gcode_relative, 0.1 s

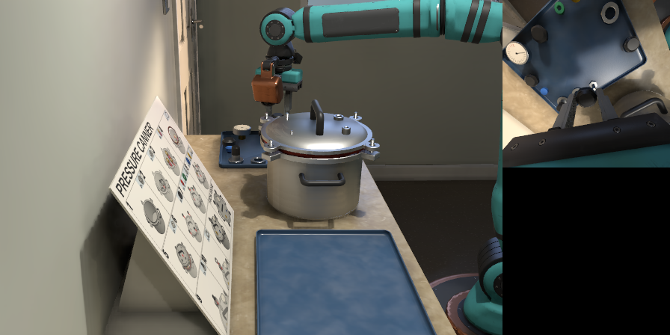R 623 -240 986, 0 0 -100, -89 45 0, 37. Camera 820 1115 1439, -9 -91 -40, -100 9 0

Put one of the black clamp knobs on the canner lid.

G91 G1 X4.8 Y13.1 Z15.9 A-0.1 B0.0 C2.6 S0.4
